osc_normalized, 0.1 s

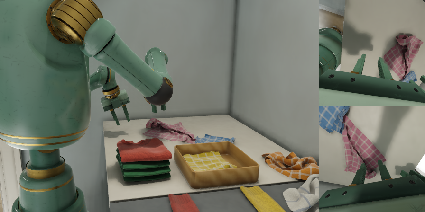R 464 -28 925, 8 2 -100, -100 3 -8, 35. L 344 68 870, 33 -3 -94, 86 -39 32, 36. Base. Camera -233 -977 1222, 58 78 -24, 81 -59 1

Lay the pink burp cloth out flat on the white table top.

[-0.007, 0.033, -0.018, 0.005, 0.008, -0.090, 0.36, 0.000, 0.000, 0.000, 0.000, 0.000, 0.000, 0.34, 0.000, 0.000, 0.000]
